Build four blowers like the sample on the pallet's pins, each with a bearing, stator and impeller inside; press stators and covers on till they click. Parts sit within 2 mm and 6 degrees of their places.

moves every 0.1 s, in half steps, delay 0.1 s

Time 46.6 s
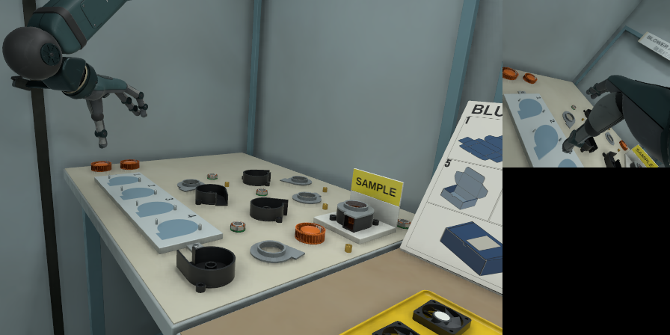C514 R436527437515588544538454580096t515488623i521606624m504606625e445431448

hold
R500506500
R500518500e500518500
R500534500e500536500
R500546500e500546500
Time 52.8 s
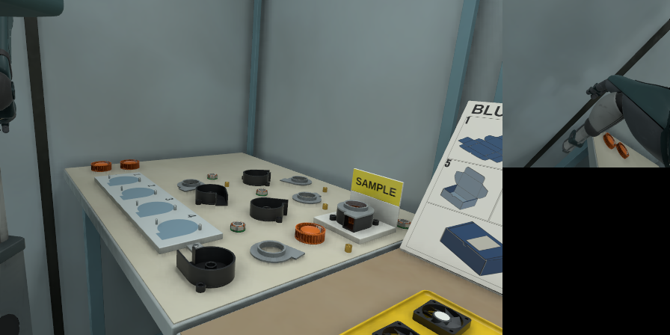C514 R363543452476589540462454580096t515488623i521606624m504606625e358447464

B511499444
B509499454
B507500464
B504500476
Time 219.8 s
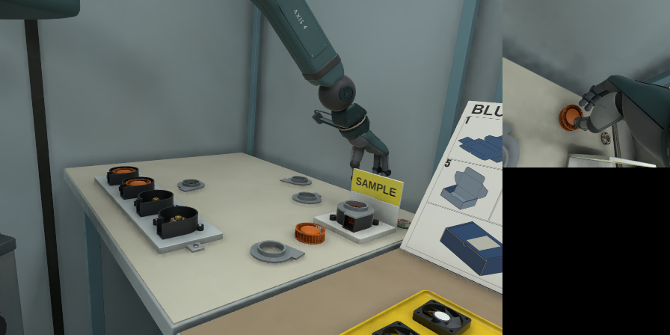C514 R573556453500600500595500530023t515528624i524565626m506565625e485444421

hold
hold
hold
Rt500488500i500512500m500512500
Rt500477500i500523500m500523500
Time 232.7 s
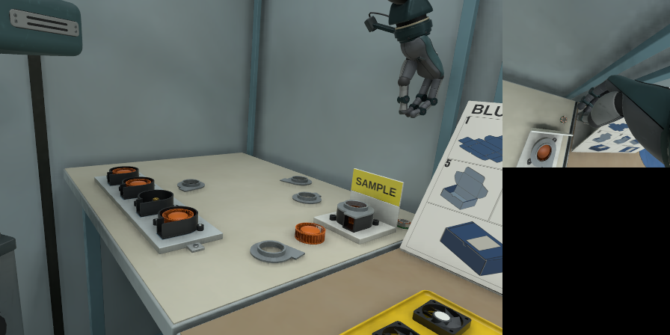C514 R582511434476597495595524519004t515538624i523557625m506557626e485426411

R500538500e500538500
R500534500e500536500
R498536501e500538500
R498540501e500540500
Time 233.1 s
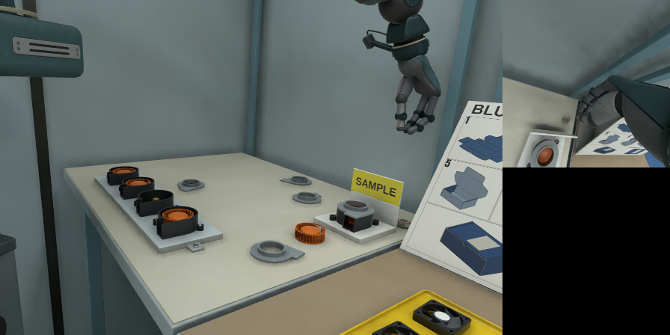C514 R582520434476597495595524519004t515538624i523557625m506557626e485434411

R500542500e500542500
R500542500e500542500
R500542500e500542500
R500538500e500540500
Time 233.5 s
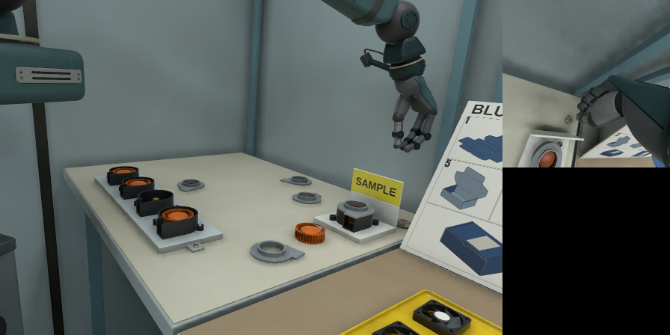C514 R582529434476597495595524519004t515538624i523557625m506557626e485443411

R500528500e497534500
R500516500e497522500
hold
hold
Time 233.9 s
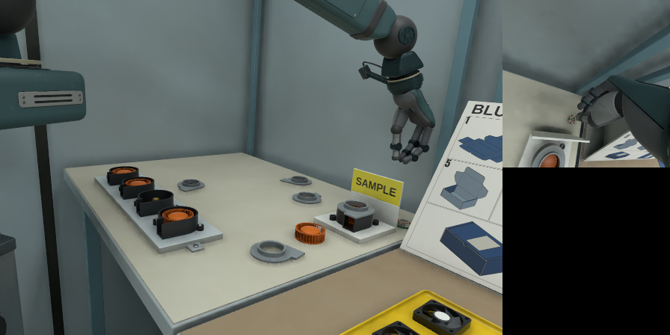C514 R582534434477597495595524519004t515538624i523557625m506557626e485451411

hold
hold
hold
R502516496
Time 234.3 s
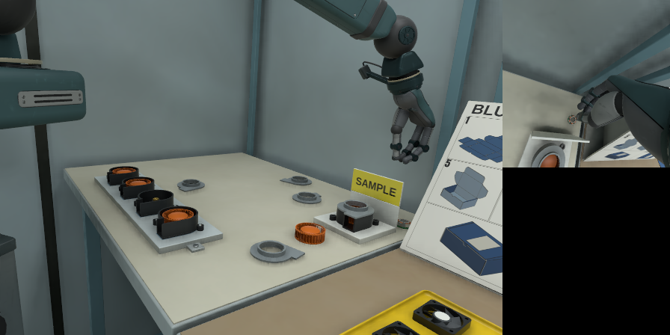C514 R582534434476597495595524519004t515538624i523557625m506557626e485451411

R503534490500502500500
R506556484
R509572479500504500500
R513572473500504500500
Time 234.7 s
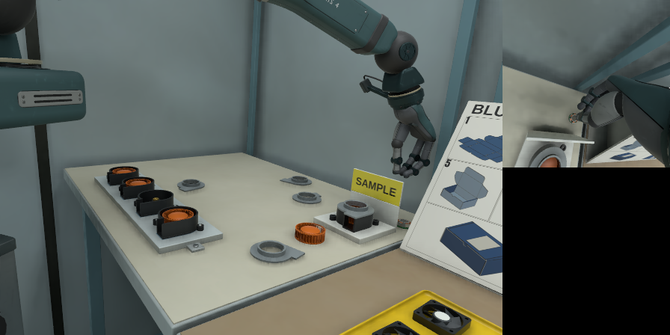C514 R583543431476597496595524517004t515538624i523557625m506557626e486455410

R512562472500504500500
R508544477502504499500
R504528485
R503514493
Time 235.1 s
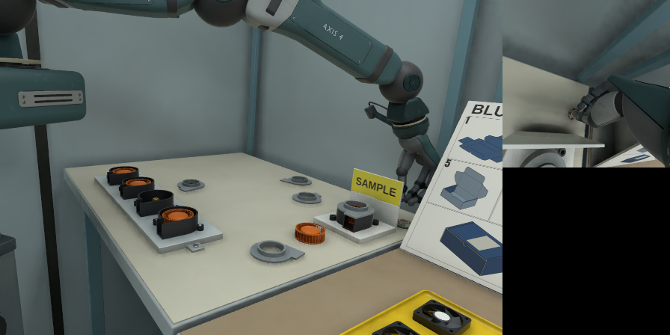C514 R585555426476597497596524514004t515538624i523557625m506557626e488467408

R500504497500500500500
hold
hold
hold
R499514498
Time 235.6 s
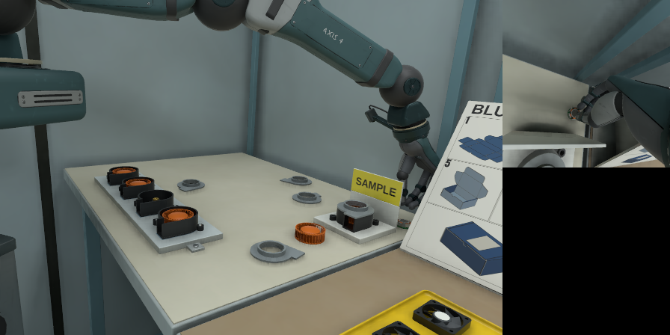C514 R586556426476597496596524514004t515538624i523557625m506557626e488469407

R499526498
R499530498
R499528498
R497522502
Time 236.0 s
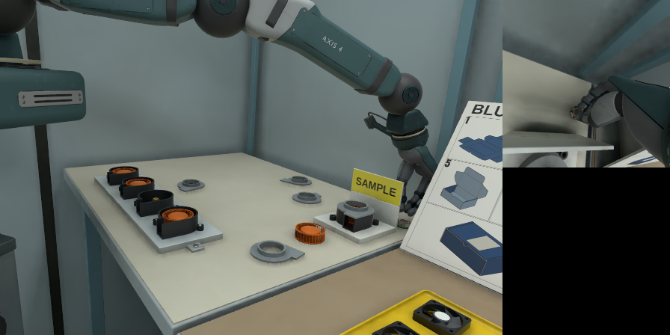C514 R585560425476597496596524514004t515538624i523557625m506557626e489472407

R499512508
R494506519500498500500
R488504528500496500500
R486504535500494500500i501501501
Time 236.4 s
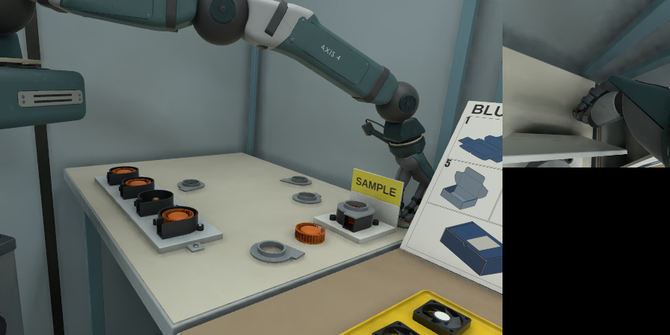C514 R585563427476597497596524515003t515538624i523555625m506556625e488474408

R482504537500494500500
R480504537500494500500i501502501
R477504536500494500500i501503501
R477504536498494501500i501504501
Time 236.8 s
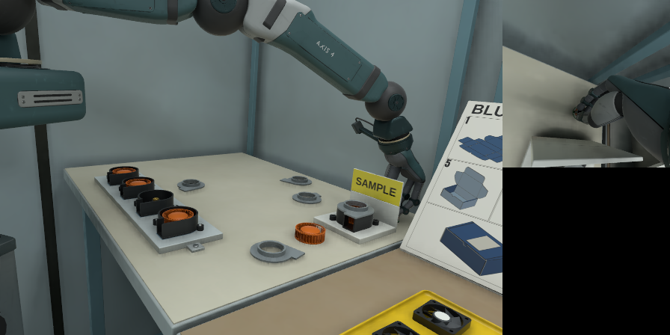C514 R582563434477597496595523519003t515538624i523554625m506556625e488470412

R477504536500494503500
R477504536498494501500i501504501m501501500
R477504536500494500500
R476504535500494500500i501504501
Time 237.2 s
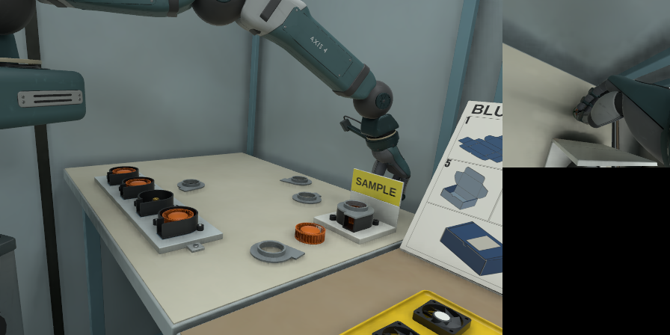C514 R577563441477597494594524523003t515538624i524555625m506556625e487465415

R476504535498494501500
R476504535498494501500i501504502m499500500
R477504536498494501500
R475506537498494501500i501504502
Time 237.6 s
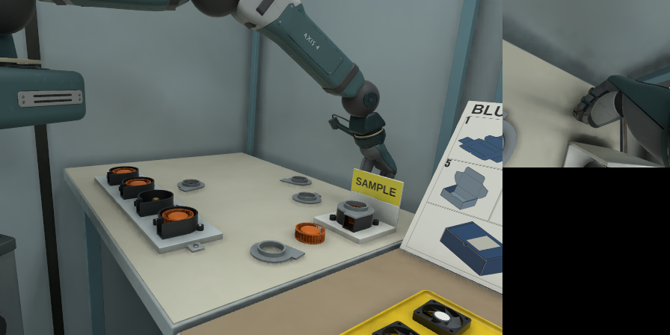C514 R573563448477597494593523527004t515538624i524556625m507557625e485461419

R476506535500494500500
R479504530498494501500i501505501
R485502523500496500500
R490494514501498494500
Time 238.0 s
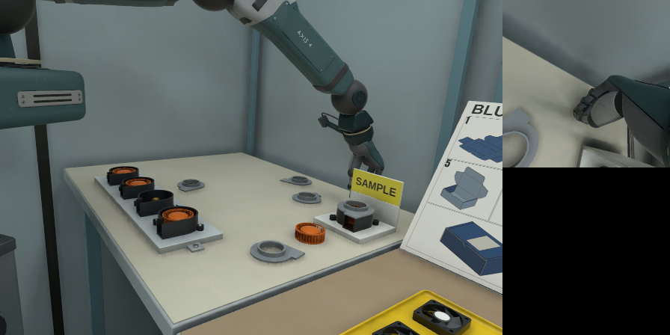C514 R568563455478597492592523531004t515538624i524556626m506557625e484459422

R493484505503500488500
R497478500508500477500i500499500
R497480500510500473500i499497499
R497486500508500477500i499497499
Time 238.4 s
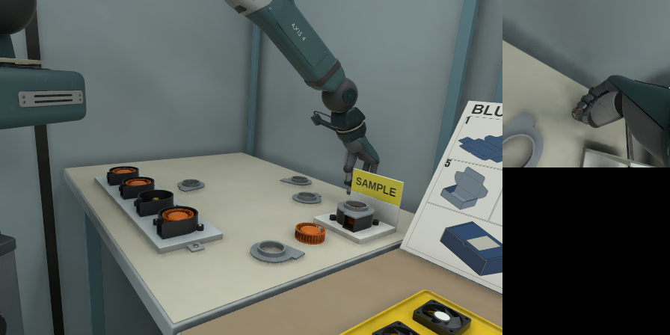C514 R568560457488599496594513533006t515538624i525560627m506557625e482451423

R498492501506500484500
R500496500
Ri500499500
hold
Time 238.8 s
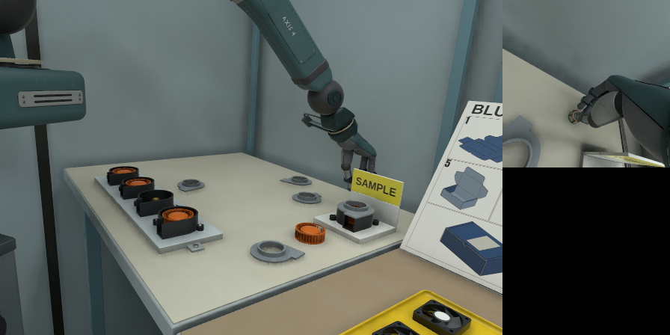C514 R568558457500600500594500533005t515538624i524557626m506557625e480446422

hold
hold
Rt500488500i500512500m500511500
Rt500480500i500519500m500519500
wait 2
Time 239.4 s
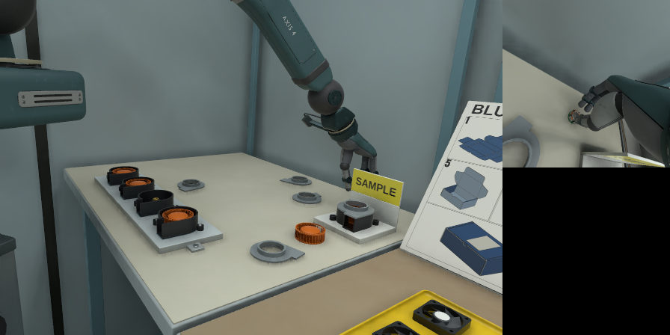C514 R568558457500600500594500533024t515528625i524567626m506567625e480446422

hold
hold
hold
hold
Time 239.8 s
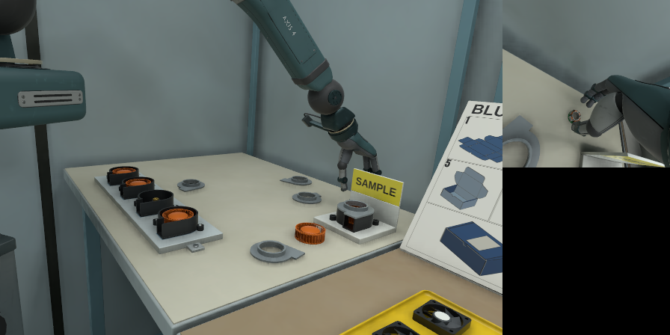C514 R568558457500600500594500533043t515518624i524575626m506576625e480446422

R502504499
R503510498
R505520497
R507532495
R505532497
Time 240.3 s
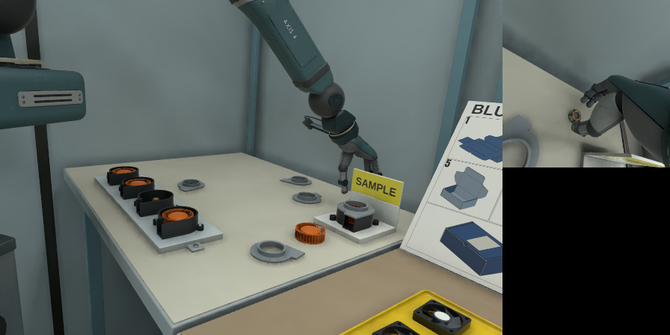C514 R568560457500600500594500533043t515518624i524575626m506576625e481448422

R502522499
R500512500
hold
hold
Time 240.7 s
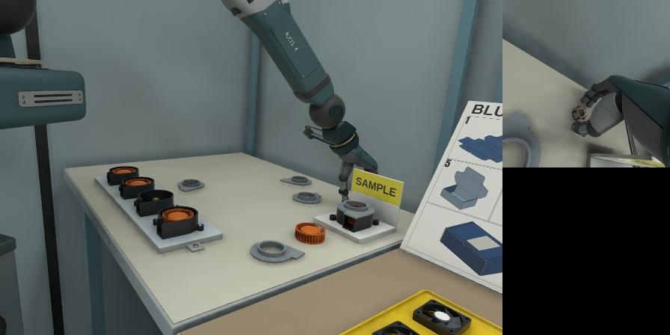C514 R569566456500600500594500533043t515518624i524575626m506576625e482453422

hold
Rt500506500i500494500m500495500
hold
Rt500506500i500494500m500495500
Rt500505500i500494500m500495500
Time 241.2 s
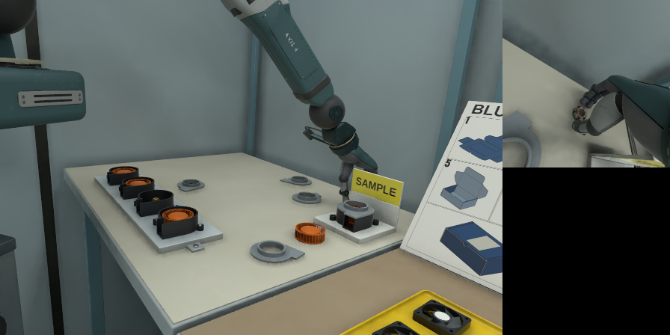C514 R569566456500600500594500533035t515522624i524571626m506572625e482453422

Rt500504500i500494500m500495500
Rt500504500i500494500m500495500
Rt500499500i500499499m500495500
Rm500495500
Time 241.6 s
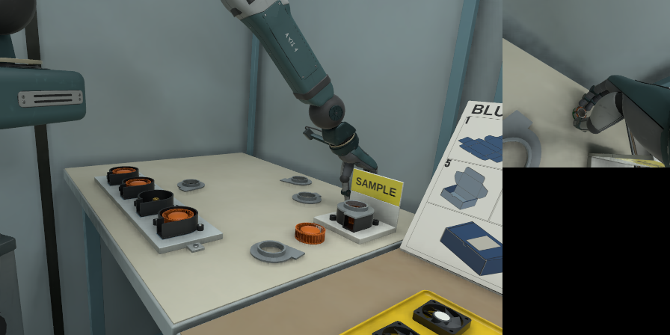C514 R569566456500600500594500533025t515526625i524565626m506566625e482453422

Rm500495500
Rt501505499i500497500m500500499
Rt501509499i499496500m500499499
Rt501508499m500500499
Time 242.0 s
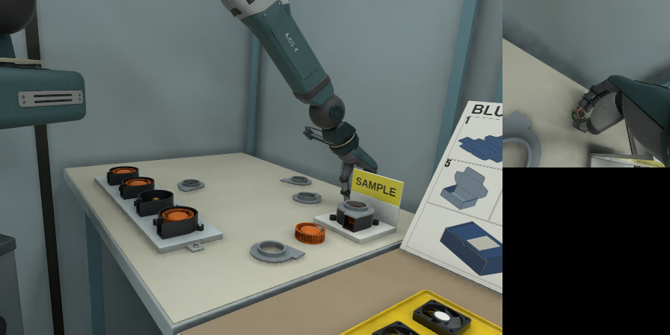C514 R569566456500600500594500533025t515524625i524564625m506563626e482453422

Rm500498499
Rt500507498i500496499m500497499
Rt500508498i500495499
R500498500
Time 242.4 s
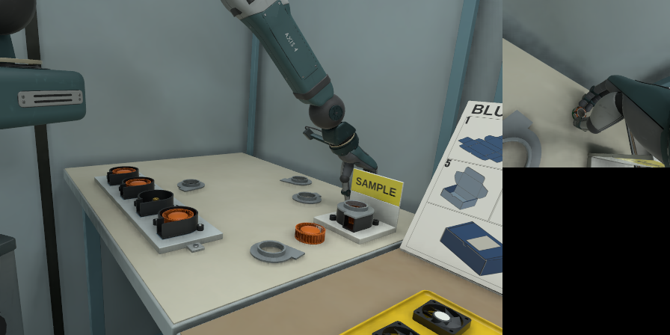C514 R569566456500600500594500533023t515526625i524564626m506564625e482453422

R500488500e500490500
R500476500e500476500
R500464500e500464500
R500454500e500456500
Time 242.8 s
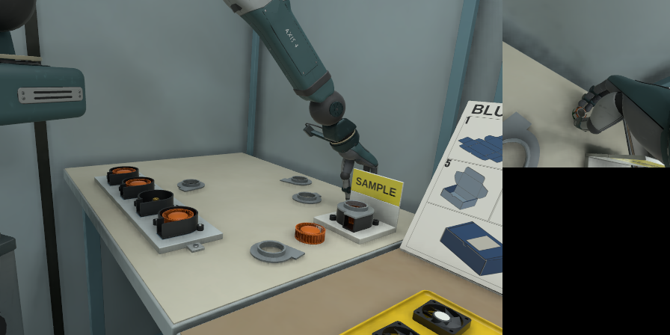C514 R569563456500600500594500533023t514527624i524564626m506564625e482450422

R500448500e499450498
R500450500e499452498
R500456500e500458500
R500460500e500460500
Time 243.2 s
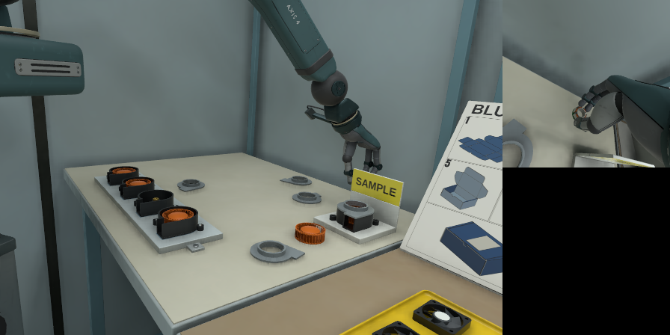C514 R569552456500600500594500533023t514527624i524564626m506564625e482440422

R500460500e500460500
R500462500t502507499i499495498e500462500
R500460500e500462500
R500462500e500462500
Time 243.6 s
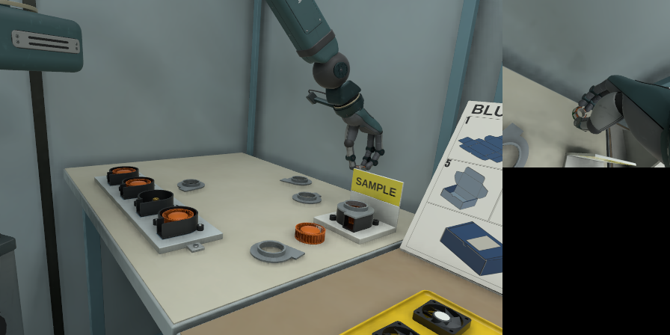C514 R569544456500600500594500533023t514527624i524564626m506564625e482431422

R499464498e500462500
R500464500e500464500
R500464500e500464500
R500462500e500462500
